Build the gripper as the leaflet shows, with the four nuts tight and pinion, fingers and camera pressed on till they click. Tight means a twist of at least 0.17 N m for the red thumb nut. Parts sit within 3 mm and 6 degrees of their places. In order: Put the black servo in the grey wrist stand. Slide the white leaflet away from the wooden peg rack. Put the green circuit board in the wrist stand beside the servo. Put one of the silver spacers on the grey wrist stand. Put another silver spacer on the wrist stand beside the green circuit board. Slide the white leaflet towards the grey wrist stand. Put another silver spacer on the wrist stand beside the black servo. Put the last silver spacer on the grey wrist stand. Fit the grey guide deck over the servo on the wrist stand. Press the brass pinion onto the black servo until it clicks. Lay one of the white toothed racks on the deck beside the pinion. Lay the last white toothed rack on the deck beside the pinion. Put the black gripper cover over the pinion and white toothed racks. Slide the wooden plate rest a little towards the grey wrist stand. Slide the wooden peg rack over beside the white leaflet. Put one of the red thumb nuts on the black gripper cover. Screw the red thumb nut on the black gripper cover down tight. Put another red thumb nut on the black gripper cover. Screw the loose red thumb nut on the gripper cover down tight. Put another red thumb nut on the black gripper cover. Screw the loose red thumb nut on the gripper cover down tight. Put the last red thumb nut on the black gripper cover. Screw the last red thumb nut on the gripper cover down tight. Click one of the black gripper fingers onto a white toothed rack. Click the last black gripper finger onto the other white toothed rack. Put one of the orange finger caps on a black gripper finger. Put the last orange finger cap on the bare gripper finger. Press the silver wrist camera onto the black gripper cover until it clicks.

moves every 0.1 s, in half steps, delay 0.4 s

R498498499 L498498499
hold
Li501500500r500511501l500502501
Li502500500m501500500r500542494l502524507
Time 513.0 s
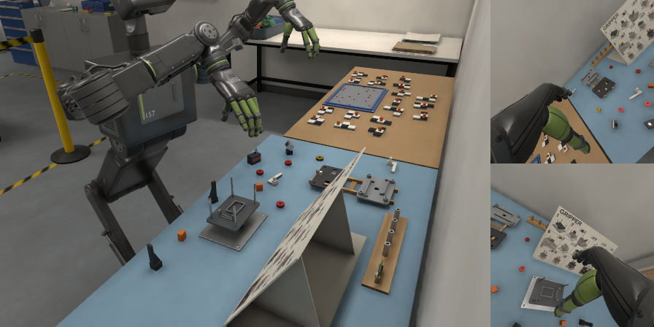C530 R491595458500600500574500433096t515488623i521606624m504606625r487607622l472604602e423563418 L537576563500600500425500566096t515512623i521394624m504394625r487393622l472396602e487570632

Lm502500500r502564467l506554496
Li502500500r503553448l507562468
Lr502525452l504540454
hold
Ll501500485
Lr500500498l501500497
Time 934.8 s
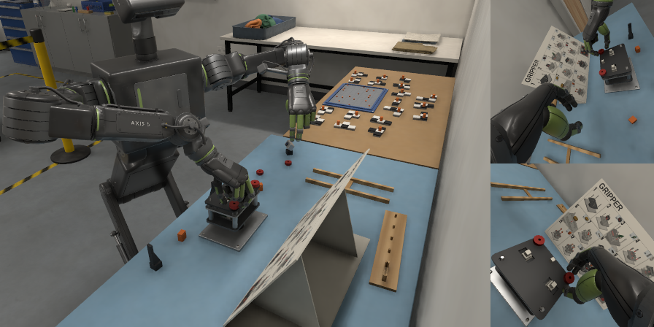C530 R486636432500600499600500498029t515525624i524569625m507569625r490540566l479539559e396566400 L529617488501600499496501600030t516476624i523431626m506431626r491460566l479461560e535583586

R498500499500426500500e516606490
R496502499500422500500t500505500i500495500m500495500e534588500
R498506499500430500500
R498506499500444500500t500505500m500495500
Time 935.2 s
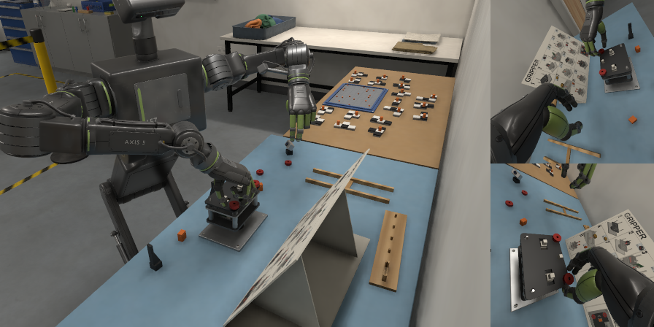C530 R487636432501600500589499545029t515525624i524569625m507569625r490540566l479539559e394577398 L529617488500600499496501600030t516476624i523431626m506431626r491460566l479461560e535583586

R497500501501470498500t500505500i500495500m500494500
Rt500501500i500499500m500499500
R496500499498498499500t500507498i499498499m499498498r500500499l500500499
R496502499498504499500t501512496i499496498m499495497r500500497l501500497
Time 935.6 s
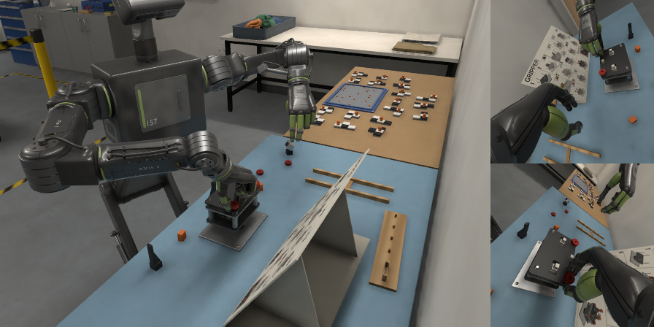C530 R487637431500600500556499583021t515528625i524565625m507564626r490540566l479539559e402590399 L529617488500600499496501600030t516476624i523431626m506431626r491460566l479461560e535583586

R497500501500526500500t501514496i499494498m499493497
R497500501500550500500r500500497
R497498501500564500500i499494499r500500497l501500497e463466492
R497498501500572500500
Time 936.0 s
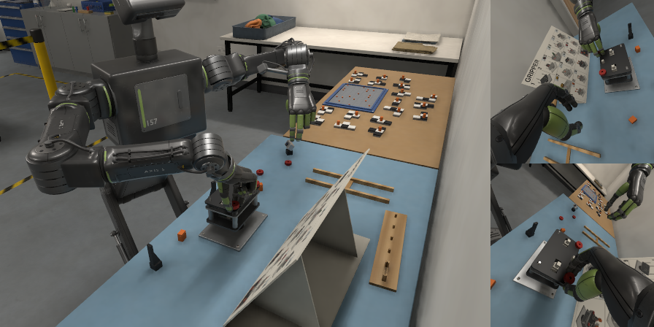C530 R487637431501600500553499585018t515530624i524563625m506563625r490540565l479539558e402591399 L529617488501600499496501600030t516476624i523431626m506431626r491460566l479461560e535583586

R497500501500574500500r500500497e473448498
R497500501500572500500t501513496i499494498r500500497l500500498
R496500501500570500500e497458503
R496500501500570500500
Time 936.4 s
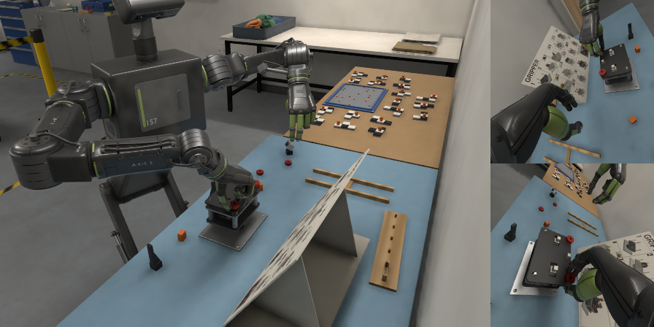C530 R487637432501600500585500553017t515530624i524563625m506563625r490540561l480539555e395585397 L529616488501600499496501600030t516476624i523431626m506431626r491460566l479461560e535583586

R497500501500576500500r499501498l500501499
R497500501500580500500e537492508
R497500501500588500500
R497500501500598500500r500501499l500501499e579492523
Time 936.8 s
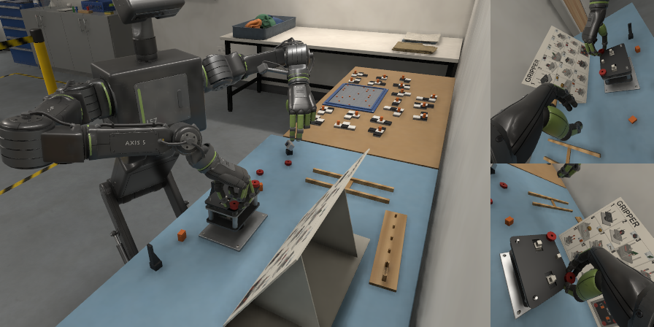C530 R487637432501600499600499503017t515531624i524563625m506563625r491539559l479539553e394576398 L529617488500600499496501600030t516476624i523431626m506431626r491460566l479461560e535583586

R499500502500602500500
R499500502500604500500
R497500501500604500500r500502499l500501499e590506541
R497500501501604503500e586498548
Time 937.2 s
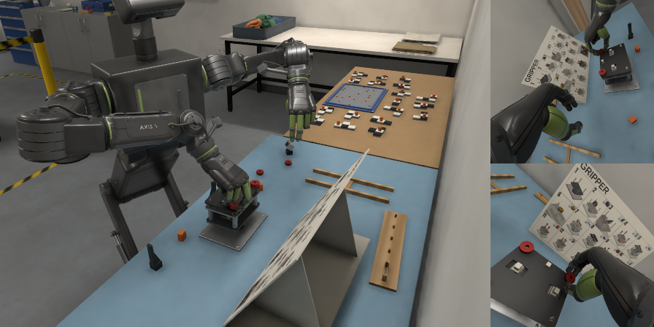C530 R487637432501600500581499441017t515531624i524563625m506563625r490540557l479540552e406574401 L529617488500600499496501600030t516476624i523431626m506431626r491460566l479461560e535583586

R497500501501602503500e579474556
R497500501501602503500e571458562
R497498501499588502500e553476550
R497498501499568502500e533522523
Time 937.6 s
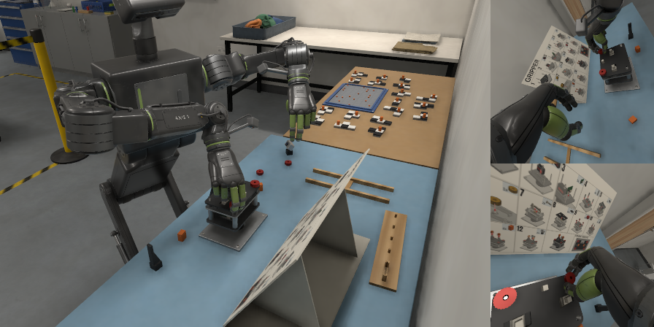C530 R487638432502600500516500401017t515531624i524563625m506563625r490542556l478542551e424574409 L529617488501600499496501600030t516476624i523431626m506431626r491460566l479461560e535583586

R497500501502540501500
hold
R497498501500502500500
hold
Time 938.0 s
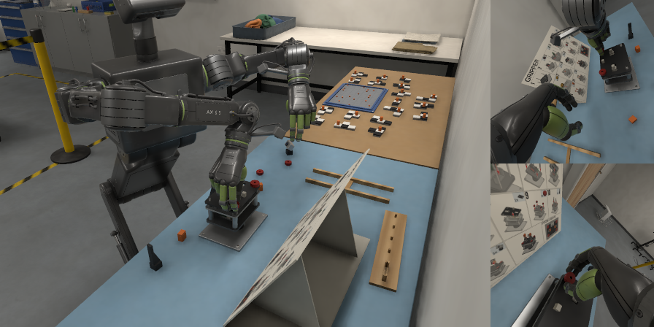C530 R487638432501600499453500412017t515531624i524563625m506563625r490543556l478542551e435571419 L529617488500600499496501600030t516476624i523431626m506431626r491460566l479461560e535583586

Rt502509498i499496499m501495498
Rt501504499i500498499m500498499
Rt500499500i500501500m500501500
Rt500497500i500503500m499503500
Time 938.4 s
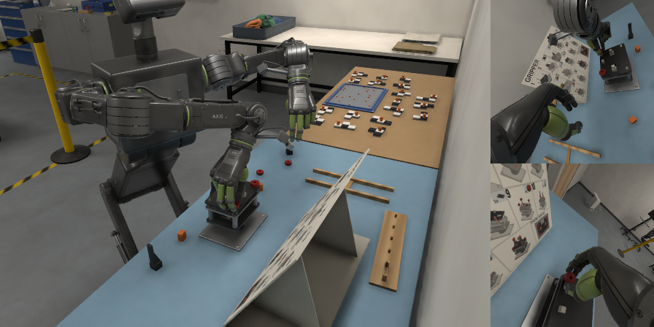C530 R487638432500600500447500415017t515531624i524563625m506563625r490543556l478542551e436573419 L529617488500600499496501600030t516476624i523431626m506431626r491460566l479461560e535583586

Rt500496500i500504500m500504500
Rm500503500
Rm500502500r500500501l500500501
Rt500499500i500501500m500501500r500500503l500499503
Rt500499500r500499504l501497504
Ri500501500r500498507l500499504
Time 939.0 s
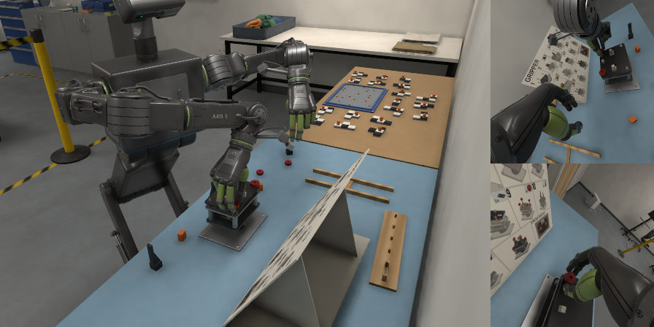C530 R487638432500600500447500415025t515527624i524567625m506567625r490543556l478542551e436573419 L529617488500600499496501600030t516476624i523431626m506431626r491460566l479461560e535583586

R497496501500498500500m501501500r500499504l500499502
R497494501500482500500r500500504l500500502e494480500
R496492499500458500500r500500502e486464498
R494490498500432500500l501500502e467464483
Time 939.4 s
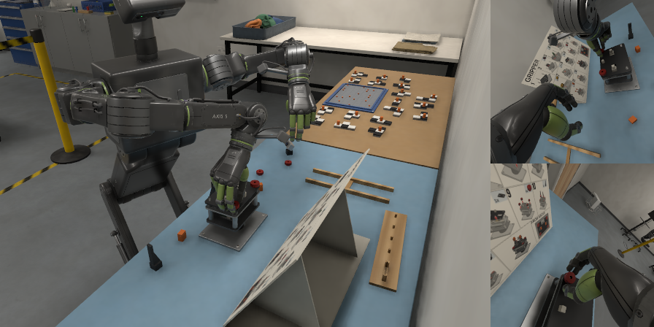C530 R487638432500600500447500415027t515526624i524568625m506568625r490541560l478539554e436573419 L529617488500600499496501600030t516476624i523431626m506431626r491460566l479461560e535583586

R496492501501410498500r500500502e451470470
R496494501501400498500r500500502l500500502e438488457
R496496499500398500500l500500502
R496498499500398500500r500499501
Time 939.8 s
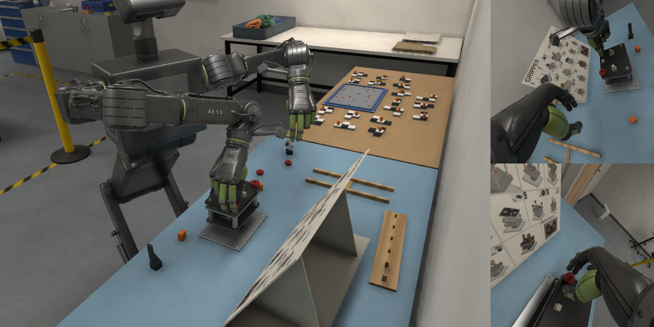C530 R487637432500600500475500403028t515526624i524568625m507569625r490541564l478539556e432567417 L529617488500600499496501600030t516476624i523431626m506431626r491460566l479461560e535583586

R496498499500398500500e415500458
R496498501501400498500
R496498501501400498500e415510469
R496498499501408498500l500500501
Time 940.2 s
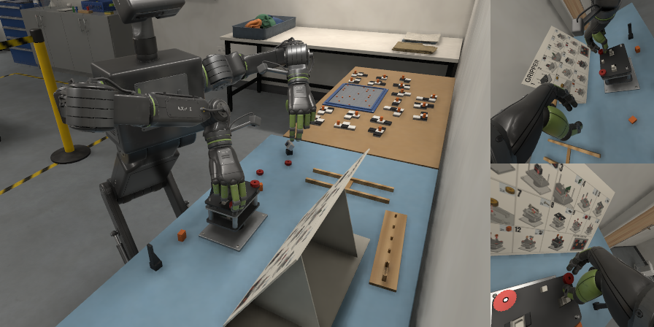C530 R487636432500600500550500413028t515525624i524569625m507569625r490541566l478539559e417565407 L529617488500600499496501600030t516476624i523431626m506431626r491460566l479461560e535583586

R499498497503420499500
R499500497502426501500
R499498497500432500500
R499496497501438498500
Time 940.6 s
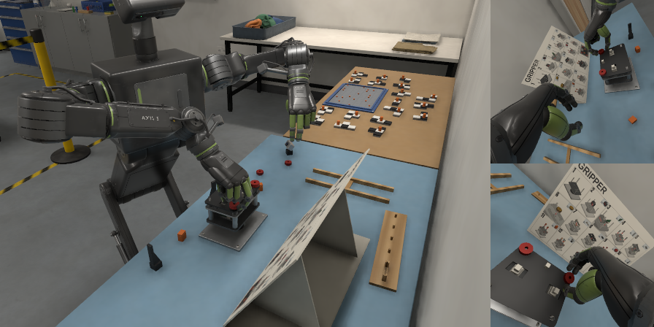C530 R486636432501600499596499471028t515525624i524569625m507569625r490540566l478539559e399567401 L529617488500600499496501600030t516476624i523431626m506431626r491460566l479461560e535583586

R499496497501438498500e493546489
R498500499500432500500e504586487
R498502499500426500500e519608491
R498504499500424500500t500504500i500496500m500495500
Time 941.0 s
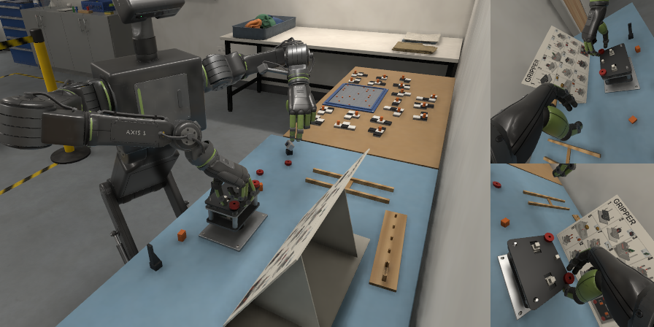C530 R487636432501600499598499522028t515525624i524569625m507569625r490540566l478539560e394569399 L529617488500600499496501600030t516476624i523431626m506431626r491460566l479461560e535583586

R498504499501430498500
R498504499501444498500m500495500
R497504501500470500500t500503500i499496500m500495500
R497500501500490500500t500499500m499500500
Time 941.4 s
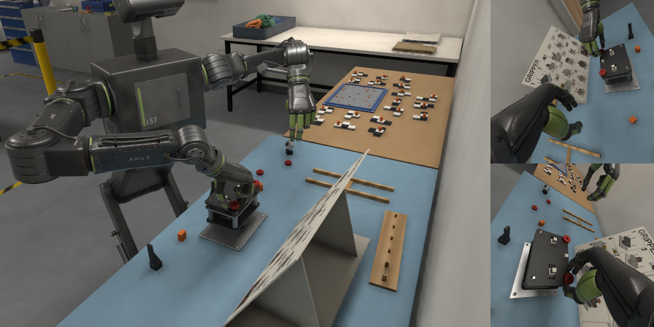C530 R487636431500600500573500569027t515526624i524568625m507568625r490540566l478539560e398587398 L529617488501600499496501600030t516476624i523431626m506431626r491460566l479461560e535583586

R496500499i500496500m500501500
R496500499500506500500t500501500i500501500m500498500
R498500499498526499500t501507498i500498499m500495498r500500498l501500499
R498500499498548499500t501511498i499496499m500493498r500500497l501500497
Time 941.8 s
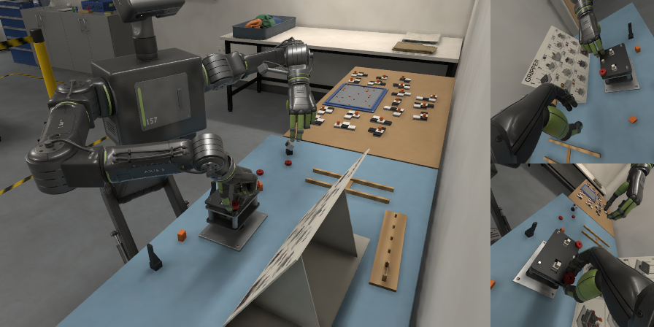C530 R487637432501600501552499585020t515528624i524563625m506563626r490540566l478539560e403591399 L529617488500600499496501600030t516476624i523431626m506431626r491460566l479461560e535583586

R496498501500564500500t501509498i499496499m500495498e461472490
R496498501500574500500t501509498i499496499r500500497
R496498501500574500500t501510498i499495499m499494498r500500497l500500498e471450497
R496498501500572500500t501511497i499494498m499493497l501500498
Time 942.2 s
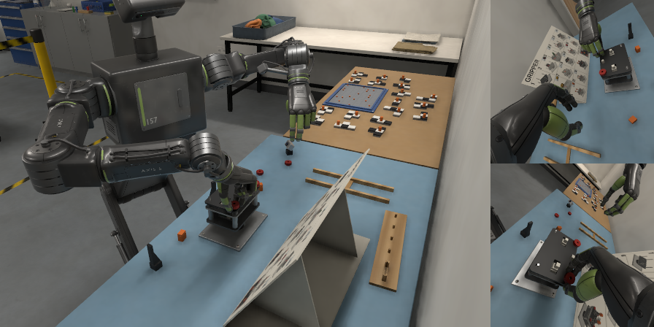C530 R487638431501600500567499574019t515529624i524563625m506563625r490540565l479539559e399590398 L529617488500600499496501600030t516476624i523431626m506431626r491460566l479461560e535583586

R497498503500572500500t502512496m499492497r500500497l501500498e494496498
R497498503500576500500i499493498m500492497r500500497l500501498e511532499
R497500501500582500500i499494498l500500498
R497498501500590500500t502512497r499501497l500500498
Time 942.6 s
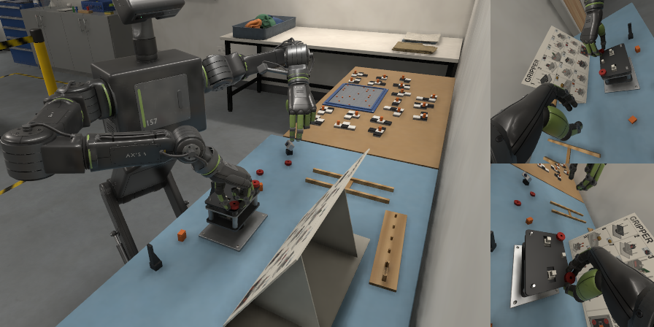C530 R487638432501600500596499528018t515530624i524563625m506563625r491540561l479540556e393580397 L529617488500600499496501600030t516476624i523431626m506431626r491460566l479461560e535584586

R497498503500596500500l500501498
R499498504498602499500
R499498504497604501500
R499498504499602502500t501512497r500502499l500501499e595490538
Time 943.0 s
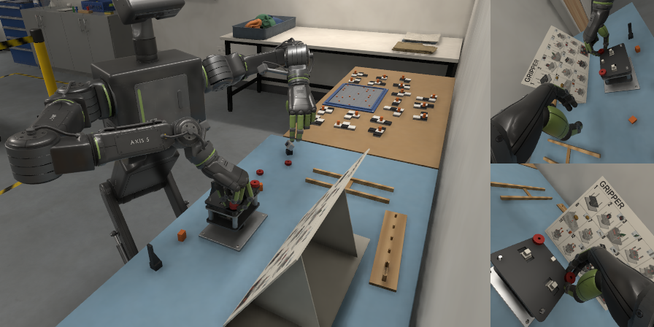C530 R487638432501600501595500468017t515531623i524563625m506563625r491540559l479540553e398584398 L529617488500600499496501600030t516476624i523431626m506431626r491460566l479461560e535583586

R499498504499602502500e592454548
R497500503499602502500e588430559
R497500501499604502500e580422567
R497498501499598502500e566442563
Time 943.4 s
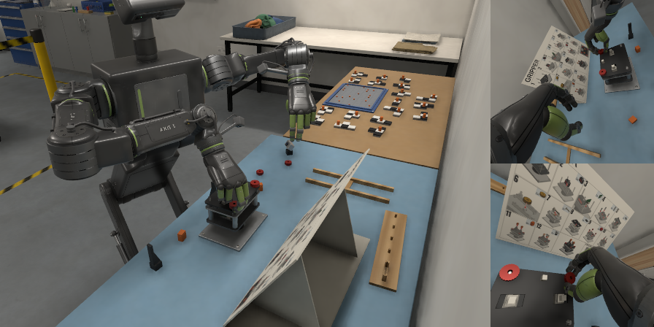C530 R487638432501600501545500411017t514530624i524563625m506563625r490541557l478541552e417584404 L529617488501600499496501600030t516476624i523431626m506431626r491460566l479461560e535583586

R499498502499580502500
R499498502501558503500e529524520
R497498501502530501500
hold
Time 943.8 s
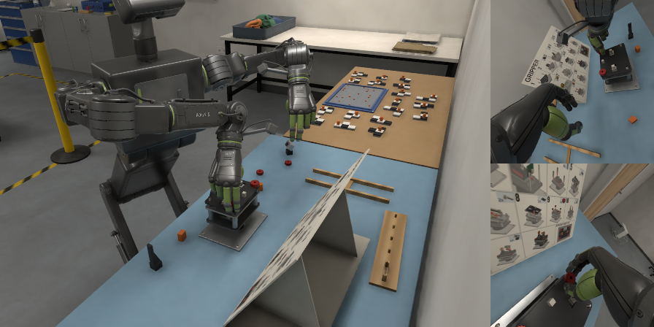C530 R487638432501600500471500404017t514530624i524563625m506563625r490542556l478542551e432570417 L529617488501600499496501600030t516476624i523431626m506431626r491460566l479461560e535583586

hold
hold
hold
Rt502508498i499496499m500495498
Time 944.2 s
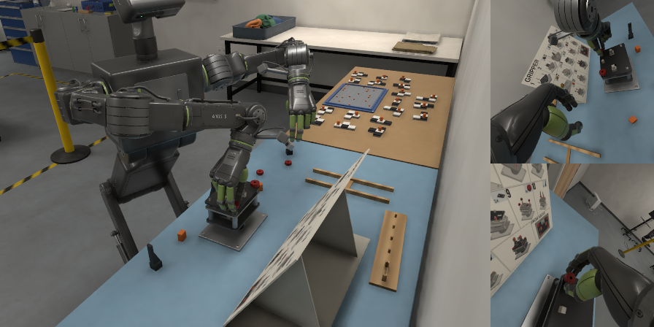C530 R487638432501600500447500415017t514530624i524562625m506563625r490542556l478542551e436573419 L529617488501600499496501600030t516476624i523431626m506431626r491460566l479461560e535583586

Rt500502500i500499500m500499500
Rt500498500i500502500m500502500
Rt500496500i500503500m500504500
R497498501t500496500i500504500m500504500
hold
Rm500502500
Rr500498503l500500503
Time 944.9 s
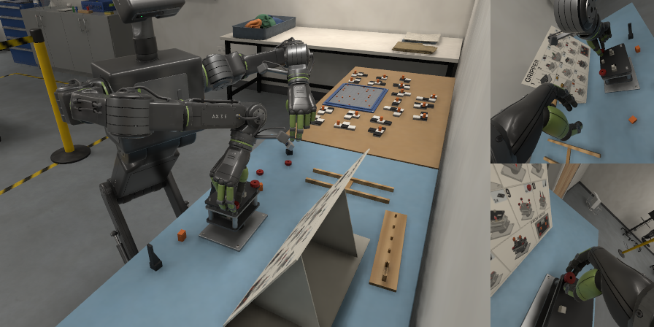C530 R487638432501600500447500415022t514528624i524565625m506565626r490542556l478542551e436573419 L529617488500600499496501600030t516476624i523431626m506431626r491460566l479461560e535583586

Rt501499500r500498506l501498505
R498496499i500501500r500499505l501497504
R497494501500494500500r500500503l501498504
R497492501500472500500r500500502l500500502e493472502
R496492499500448500500r500500502l500500502e477458493
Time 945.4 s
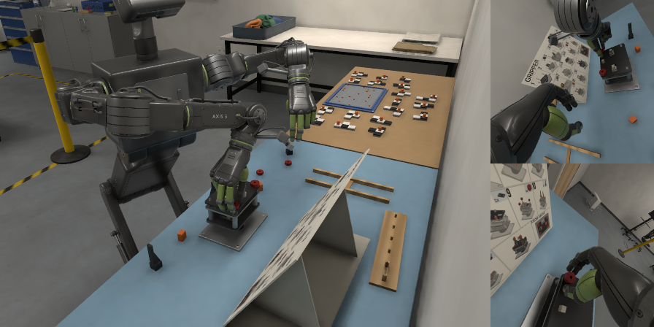C530 R487638432501600500447500415027t514526624i524568625m506568626r490541558l478542553e436573419 L529617488500600499496501600030t516476624i523431626m506431626r491460566l479461560e535583586

R494492498500422500500r500500502l500500502e462464480
R494494500500404500500r500500502
R496496501500400500500r500500502
R496498499501400498500r500500502l500500501
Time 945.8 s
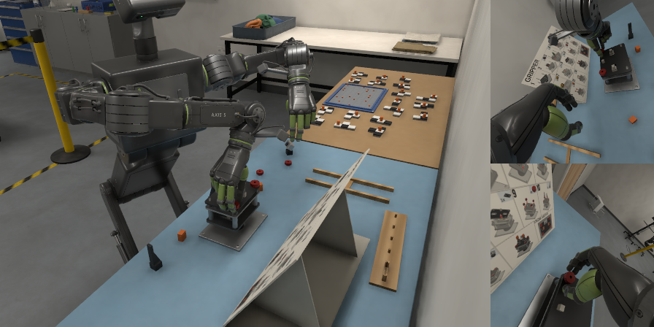C530 R487637432500600500460500408029t515525624i524569625m506569626r490540563l479540557e433568418 L529617488500600499496501600030t516476624i523431626m506431626r491460566l479461560e535583586

R496498499501398498500
R496498501500398500500
R496498501500398500500e413510464
R496498499501402498500
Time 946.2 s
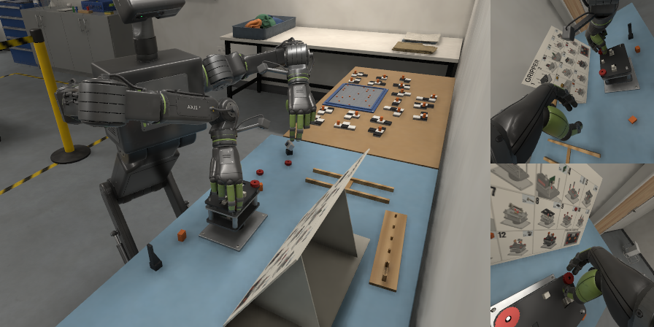C530 R487636432500600500530500405029t515525624i524569625m506569626r490540565l479539559e420564409 L529617488500600499496501600030t516476624i523431626m506431626r491460566l479461560e535583586

R498498499501412498500
R498500499502424501500
R499500497502430501500e474498496
R499498497503434499500
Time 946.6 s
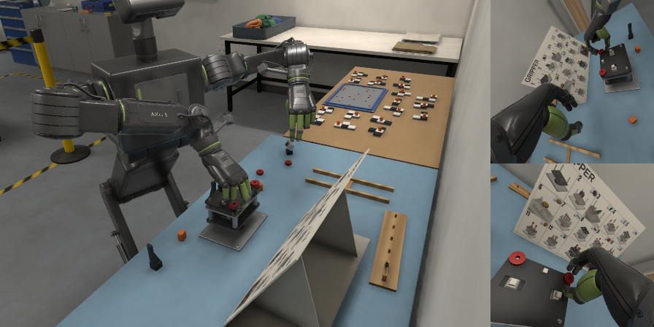C530 R486636432500600499588500453029t515525624i524569625m506569626r490540566l478539560e401566401 L529617488500600499496501600030t516476624i523431626m506431626r491460566l479461560e535583586

R499496497501438498500e488532490
R499496497501436498500e494566486
R498500499501430498500e504596487
R498502499500424500500e525606493
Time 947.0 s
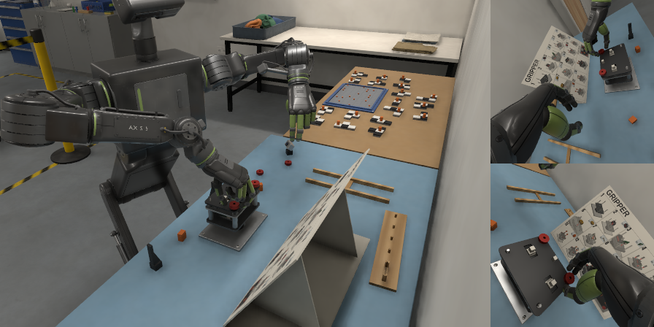C530 R486636432500600500600500509029t515525624i524569625m506569626r490540566l478539560e395567400 L529617488500600499496501600030t516476624i523431626m506431626r491460566l479461560e535583586

R498502499500426500500t500505500i500495500m500494500
R498506499500434500500
R497506501498452499500m500494500
R497502501t500504500i500495500m500499499
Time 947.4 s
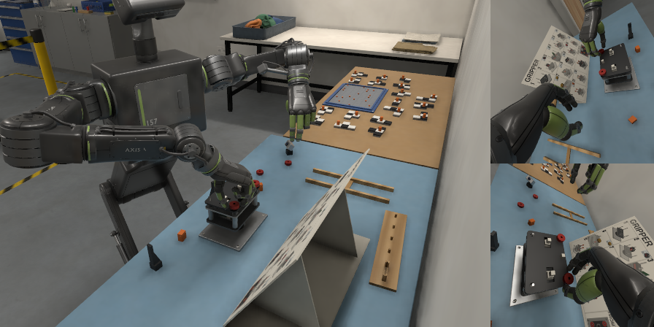C530 R487636432501600500583499556029t515525624i524569625m506569626r490540566l478539560e396585397 L529617488500600499496501600030t516476624i523431626m506431626r491460566l479461560e535583586

R496500501500496500500t500499500i500495500
Rt500501500i500499500m500499500
R496500499500512500500t501507498i499498499m500495499r500500499l501500499
R498500499500536500500t502515496i498495498m500491498r500500497l501500497
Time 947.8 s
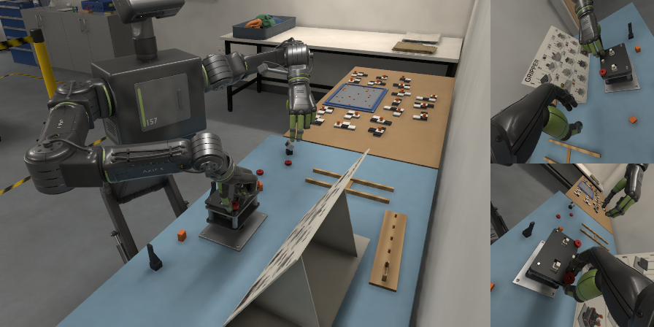C530 R487637432501600500552499585020t515528624i524564625m506563626r490540566l478539560e403591399 L529617488500600499496501600030t516476624i523431626m506431626r491460566l479461560e535583586

R498500499498556499500t502514496m500492497
R496498501498568499500i499494498m500492497r500500497e463460492
R496498501501574498500t501514496i499493498r500500497l500500498
R496498501501574498500t501516495i499492497m499491496l501500498e477450499
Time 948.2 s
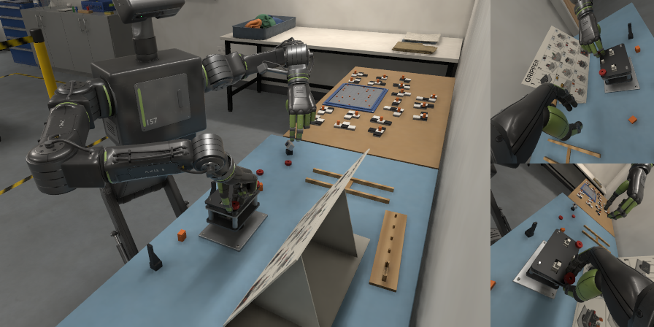C530 R487638432500600500558499581019t515529624i524563625m506563626r490540566l479539559e400590398 L529617488500600499496501600030t516476624i523431626m506431626r491460566l479461560e535583586

R496498501500572500500t501518495m499490496r500500497l501501498e493466502
R496500501500572500500r500500497l500501498e502498501
R497498501500576500500t502517495i499492498l500500498
R497498501500580500500m500489496r500501497l500500498
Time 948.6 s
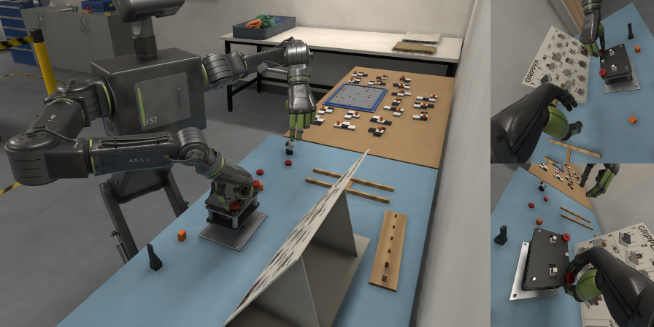C530 R487638432501600500591499542017t515530624i524562625m507563625r490540562l479539556e393581397 L529617488500600499496501600030t516476624i523431626m506431626r491460566l479461560e535583586

R497500501500586500500
R497500501500594500500
R497500501500602500500r499501499l500501499e586494525
R499500502499604502500
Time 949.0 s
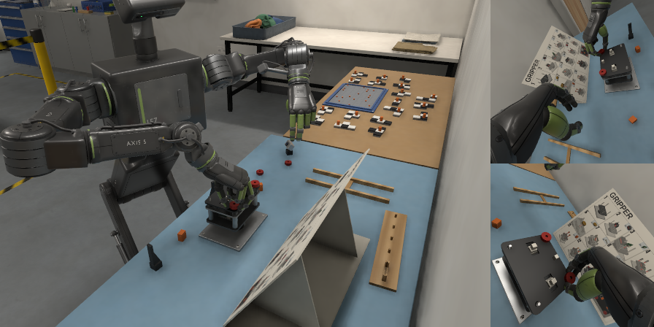C530 R487638432501600500599499487017t514531624i524562625m506563626r490540559l479540553e396581398 L529617488500600499496501600030t516476624i523431626m506431626r491460566l479461560e535583586

R499500502499604502500
R497500501499604502500t506518494r500501499l500501499e593482550
R497500501501602503500e583440557
R496500501501604503500t509517495i498494498m499488495r500502499e574426565
